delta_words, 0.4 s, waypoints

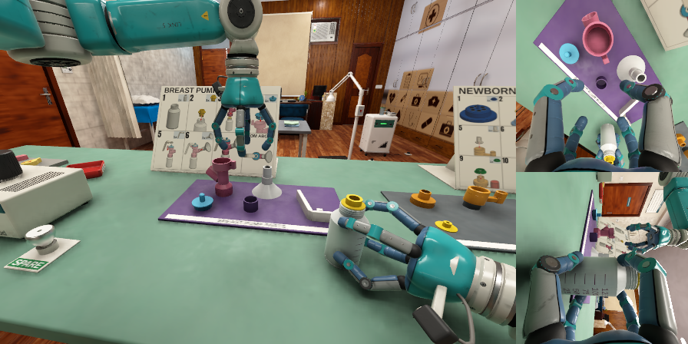R 144 203 247, -70 5 71, 48 -71 52, 65, tips 0 -43 123, 37 0 123, 0 36 123, -41 0 123. L -28 110 405, 0 100 0, 6 0 100, 69, tips 0 41 123, 41 0 123, 0 -41 123, -42 0 123. Base. Head 36 23. Camera 257, 0 39 92, 100 0 0

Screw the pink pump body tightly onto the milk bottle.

R down 2 tipaway 0 close 15t500515497i476506492m503476492r523506494 L left 59 down 16 away 55 ccw 22 open 1t500500500i500500500m500499500r500500500 B500500500 E499500
